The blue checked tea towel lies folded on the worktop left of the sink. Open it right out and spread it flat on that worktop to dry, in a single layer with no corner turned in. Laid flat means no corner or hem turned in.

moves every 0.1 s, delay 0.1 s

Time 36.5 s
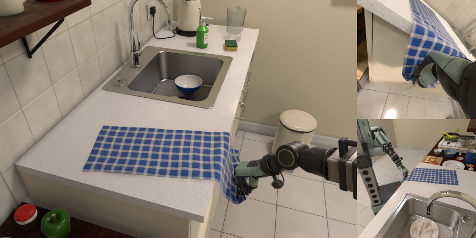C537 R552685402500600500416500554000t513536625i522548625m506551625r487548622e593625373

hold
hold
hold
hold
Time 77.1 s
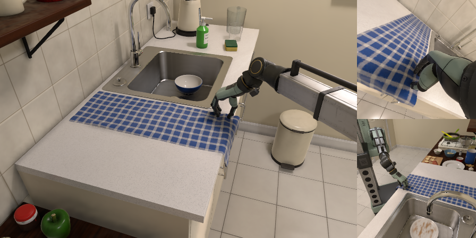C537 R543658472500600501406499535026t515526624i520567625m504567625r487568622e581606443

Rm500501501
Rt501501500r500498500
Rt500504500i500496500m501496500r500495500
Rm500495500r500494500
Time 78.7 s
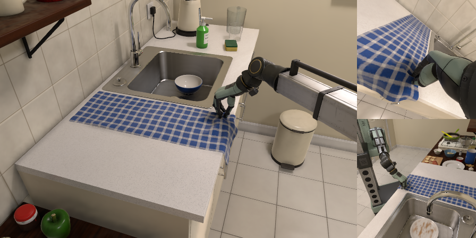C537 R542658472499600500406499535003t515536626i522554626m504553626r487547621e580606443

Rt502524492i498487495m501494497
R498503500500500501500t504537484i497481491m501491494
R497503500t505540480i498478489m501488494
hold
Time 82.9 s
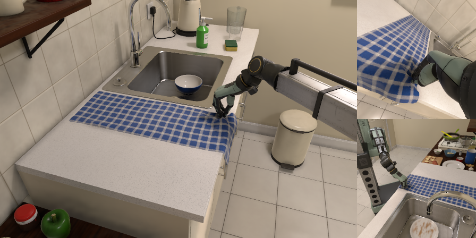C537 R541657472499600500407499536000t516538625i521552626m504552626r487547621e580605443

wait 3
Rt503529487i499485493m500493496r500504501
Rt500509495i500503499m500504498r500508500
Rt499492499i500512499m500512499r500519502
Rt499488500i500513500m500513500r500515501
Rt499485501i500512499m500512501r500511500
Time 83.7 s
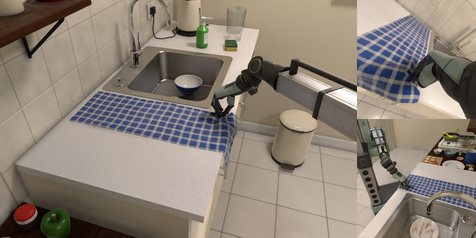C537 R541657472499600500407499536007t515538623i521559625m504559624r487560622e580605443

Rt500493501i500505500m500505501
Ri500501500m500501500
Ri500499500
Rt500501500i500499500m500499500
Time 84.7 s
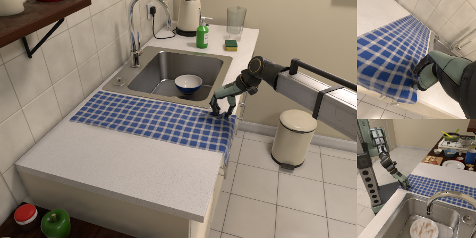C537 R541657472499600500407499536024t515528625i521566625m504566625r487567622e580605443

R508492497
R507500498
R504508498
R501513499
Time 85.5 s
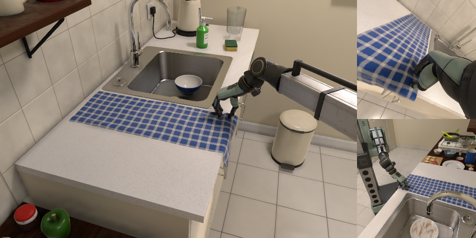C537 R544658472499600500407499536023t515528624i521566625m504566625r487567622e582606443

hold
hold
hold
Rt500499500
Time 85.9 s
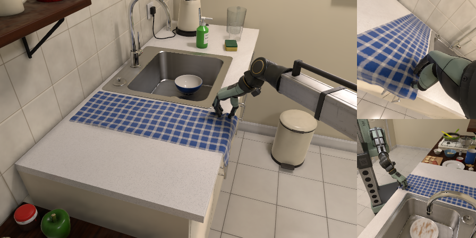C537 R544658472500600500407499536023t515528624i521566625m504566625r487567622e582606443

hold
hold
Ri500499500
hold
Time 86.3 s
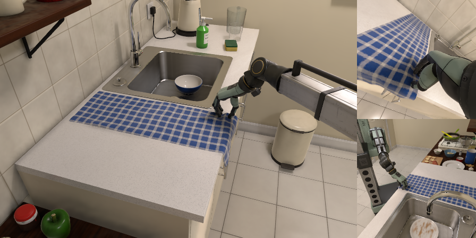C537 R544658472499600500407499536023t515528624i521566625m504566625r487567622e582606443

Rt501499500
hold
Rt501498501
Ri501500501
hold
Rt500499500i500499500r500499500
R499502499t500503500i500496500m500496500r500495500
Rt500505500i500493500m500495500r500494500
R498501500m500495500r500494500
Rt500506500i500493499m500495500r500494500
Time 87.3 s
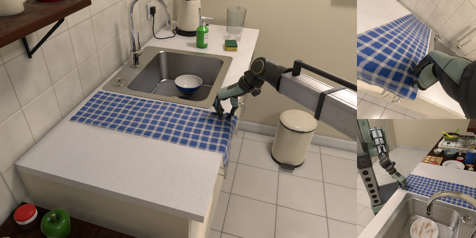C537 R544658472499600500407499536017t515530625i521562626m504562625r487562622e582606443

Rt500506500i500492499m500495500r500494500
R498502500t500506500i500492499m500495500r500494500
Rt500506500i500494500m500495500r500494500
R497502500i499493499m500495500r500494500
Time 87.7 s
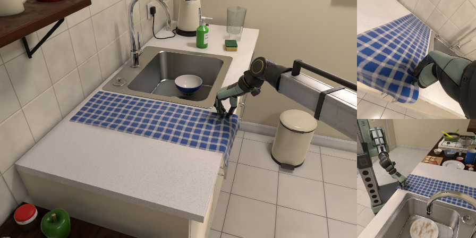C537 R544658472499600500407499536007t514534625i522555626m504557625r487555622e582605443

Rt501502499i499493498m500494499r500494500
Ri500493498m500494499r501495499
R498502500500500501500i500494498m500493499
R498502500
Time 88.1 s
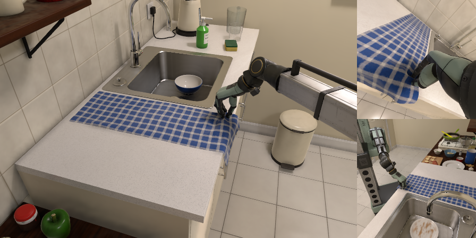C537 R543658472500600500407499536004t514533625i522551626m504553626r488548622e581605443

Rt501508498i499497499m500498499
Rt503522493i498490496m501496497
R498502500t505534486i498483492m501492495
Rt506539481i498480489m501490494
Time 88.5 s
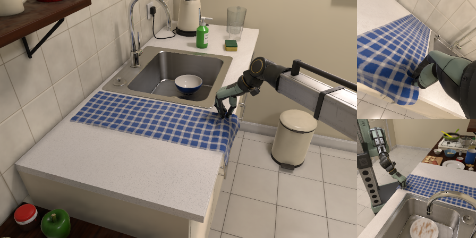C537 R543658472499600500407499536001t515534625i521549625m504551625r488547621e581606443

R497502500
R497502500501500500500t505537482i499480490
hold
hold
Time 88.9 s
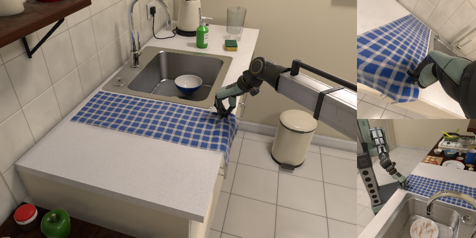C537 R542658472499600500407499536000t515536624i521550625m504551625r488547621e581606443

Rt505537482i498479490
R498502499500500501500
R497500499m501489495
R496498498m501488494
R494492496i498479489
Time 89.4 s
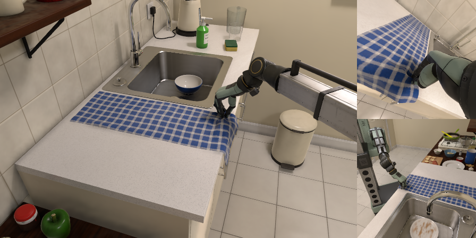C537 R542658472498600501407498536000t515535625i521549625m503551625r488547621e581606443

R491486494t505539481
R488481491
R485479487500501499500
R481480483500502499500
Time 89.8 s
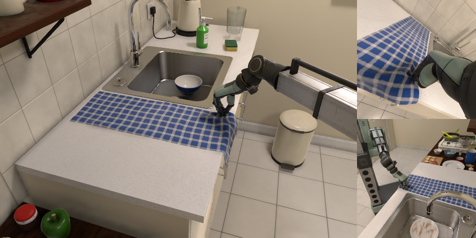C537 R540655471498600501407498536000t514535625i521550625m501550625r488547621e580603442

R479483480500503500500
R478487479500503500500
R479490479500503500500
R482492483500503500500
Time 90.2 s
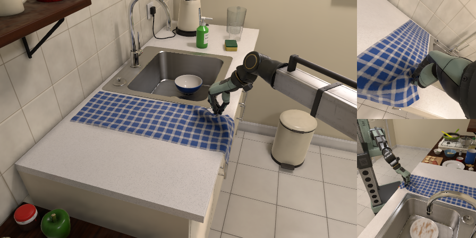C537 R534650466498600500407498538000t514535625i521550626m501550625r488547621e574599437

R486494486
hold
R495498495
hold
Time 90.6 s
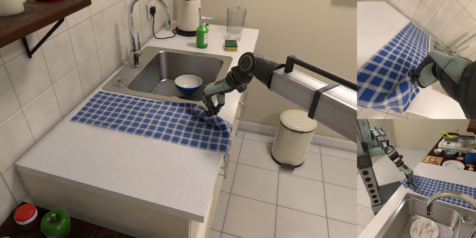C537 R530648462499600500408498540000t514535625i521550626m501550625r488547621e571597432

hold
hold
R505501503
R511502507500499500500
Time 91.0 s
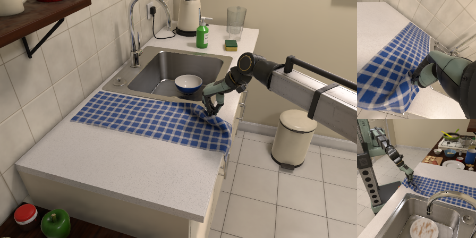C537 R529648461498600500408498540000t514535625i521550626m502550625r488547621e570597432

R519505513500498500500
R526507518501497500500
R530509521500497500500
R529510521500497500500
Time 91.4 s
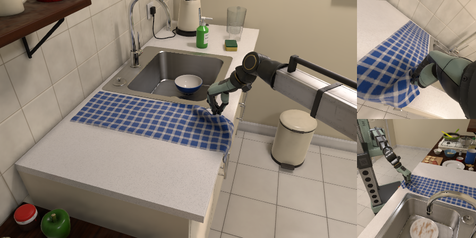C537 R534649464498600501408498539000t514535625i521550626m502550625r488547621e574598435

R523514518500497499500
R514517513
R507517509
R502515505
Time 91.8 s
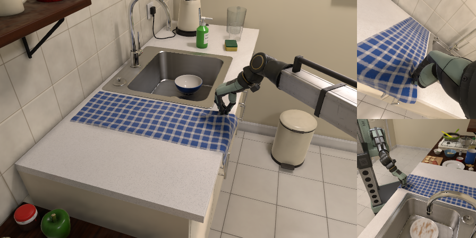C537 R542653471498600500407498536000t514535625i521550626m501550625r488547621e581602441

hold
R499505501
hold
hold
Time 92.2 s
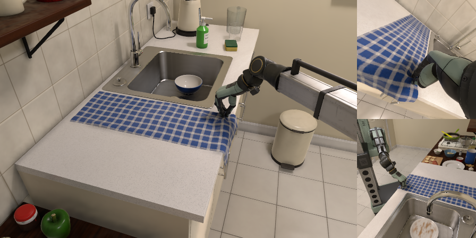C537 R542657472499600501406499535000t514535625i521550625m501551625r488547621e581605443

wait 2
Rt505538482
Rt504529487i499486493m503493496r499504501
Rt502511496i500503500m502503499r499509501
Rt501498500i500509500m502510500r500512500
Rt500495500i500511500m501511500r501508500
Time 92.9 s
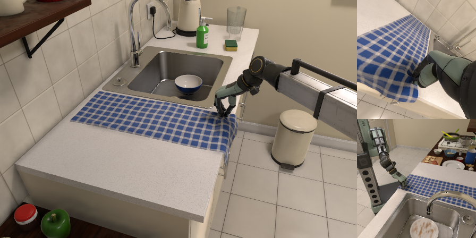C537 R542657472499600501406499535001t515538624i521553626m503553625r487553622e581605443

Rt500492500i500510499m501509500r500508500
Rt500495500i500505500m500504500
Rt500499500i500501500m500501500
Rm500499500
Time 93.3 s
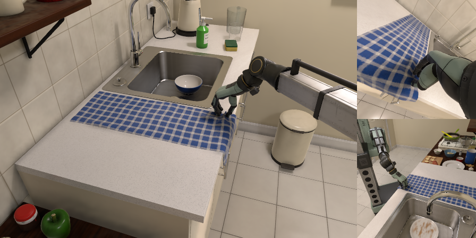C537 R542657472499600501407499535017t515531624i521563625m504563625r487562622e581605443

Ri500499500
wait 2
R500498499
R501494498
R503490498500500499500
R504489498
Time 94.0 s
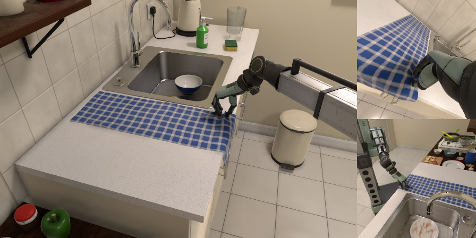C537 R543657472499600501406499535016t515532624i521562625m504562625r487563622e581605443

R504493498
R503501499
R502509499
R501512499
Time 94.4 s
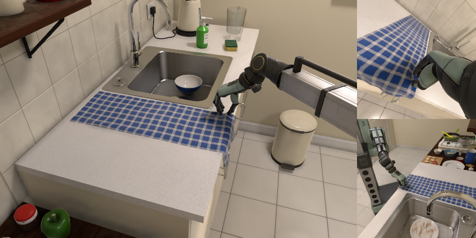C537 R544655472500600500406500535016t515532624i521562625m504562625r487563622e582603443

R500512499
hold
R499504499
hold
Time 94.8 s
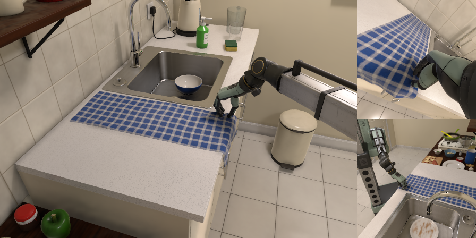C537 R544658472500600500407500535015t515532624i521562625m504562625r487563622e582606443

hold
hold
hold
Ri500499500
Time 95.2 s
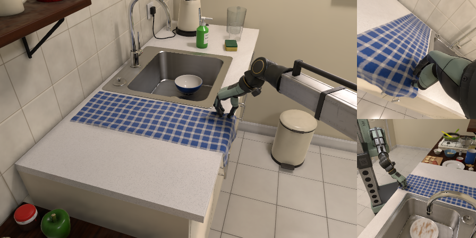C537 R544658472500600501407499536015t515532624i521562625m504562625r487563622e582606443

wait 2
Rm500500501
hold
Rt500498501i501502500m500502501r500502500
Rt500494500i501505500m500506500r500505500
Rt501493500i501506500m500507500
Rt501492500i500506500
Ri500505501m499505501
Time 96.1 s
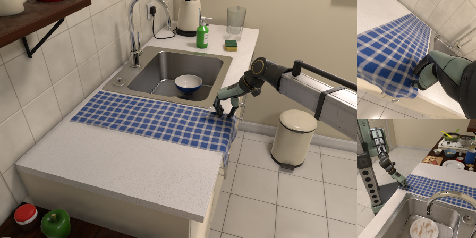C537 R544658472500600501407500536020t515530624i522564625m504565625r487567622e582606443

Rt500493501i500505501
Ri500505501
Rt500495501i500504501m500503501r500499500
Rt500503500i500499500m501500500r500496500
Rt501509498i500495499m501498500r500495500
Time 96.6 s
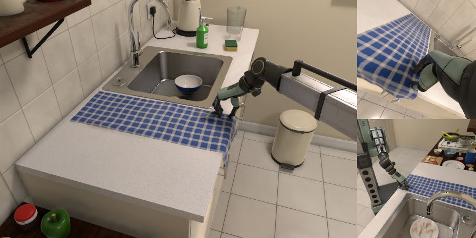C537 R544658472500600501406499535024t515528624i521566625m504567625r487567622e582606443

Rt501514496i499492498m500496499
Rt501512497
Rt500504499i500497499r500498500
Rt500497502i500500501m500500501
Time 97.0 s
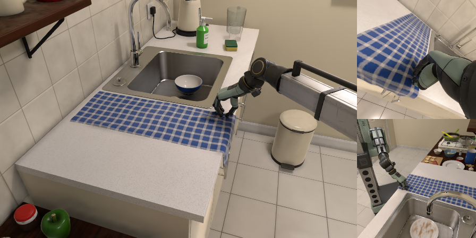C537 R544659472500600501406499535007t516540621i520560623m504563623r487562622e582606443

Rr500498500
Rt499495502i500501501r500498500
Rm500500501r500497500
hold
Rt499497501
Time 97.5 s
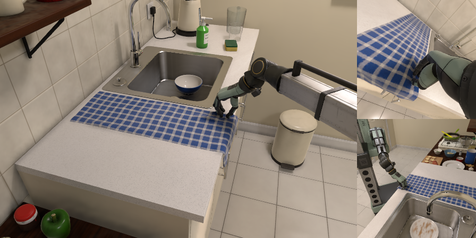C537 R544658472499600501407499535010t516536623i521560624m504563624r487560622e582606443

Rt500504499i500497500m500498500
R499501500t501516494i500491497m500495498
Rt503527487i500484494m500492497r500499500
Rt503524488i499485494m500492497
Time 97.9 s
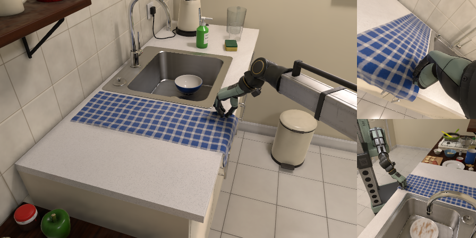C537 R544659472500600501406499535000t516544620i521556623m504559623r487558622e582606443

R499499499t503517491i499487495r500498500
Rt503515492r500498500
Rt500487506i501503502m500504504r500497500
R498500500t500491506i500501502m500501504r500494500
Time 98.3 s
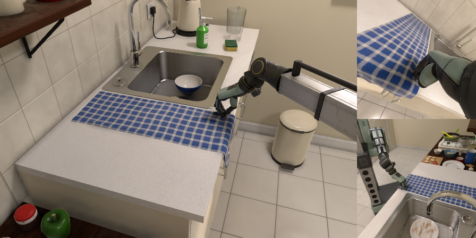C537 R544659472500600500407499535000t515549618i521555624m504554622r487556622e582606443

Ri500500502r500494500
Rt500500502i500498501m500497501r500494500
R498501500500500500500t500502501i500497501m500496501r500495500
Rt500503500i500496500m500495500
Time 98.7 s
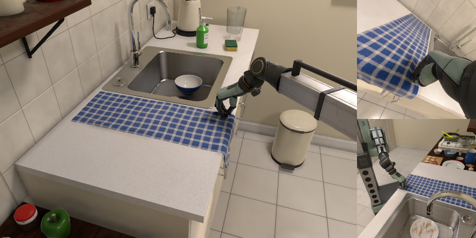C537 R544658472500600501407499535000t515541624i521554625m504554625r487549622e582606443

R497502500t500505500i500495499m500495500
R497502500500500501500i500494499m500495500
Rt500506500
Rt502515494i499491497m501496498
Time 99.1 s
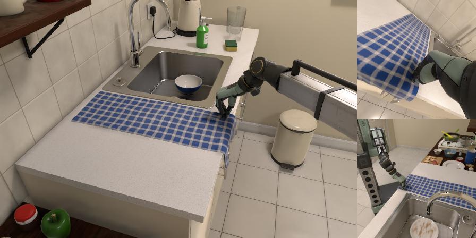C537 R543658472499600500407499536000t514541626i521551626m504548626r487547622e582606443

R498502500t504531487i498482492m501491495
Rt505540479i497476488m501489493
R497502500t505537481
hold
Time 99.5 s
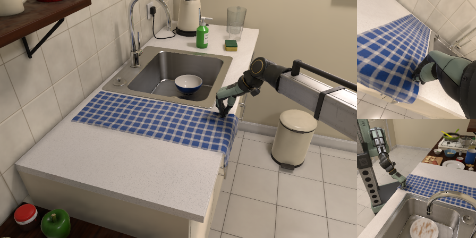C537 R543658472499600500407499536000t514548624i522551626m504546625r487547622e582606443

Rm501490495
R497501500
hold
Rm502491495
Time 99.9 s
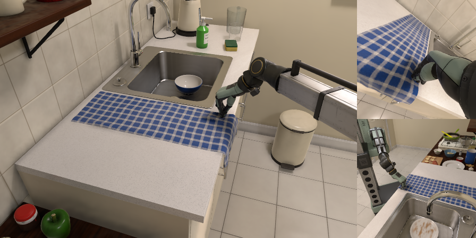C537 R543658473498600500407498536000t514548624i522550626m503545625r487547622e581606443

R498500499
R497498498
R495493497
R492487495
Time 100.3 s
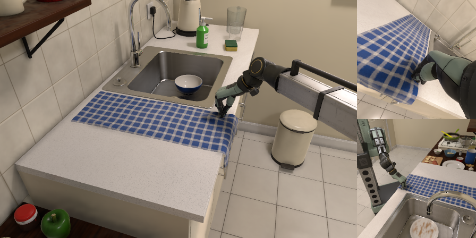C537 R542658473499600500407499536000t514549624i522550626m504545625r487547622e581606444

R489481492
R485478488500501500500
R482480484500502500500
R485485486
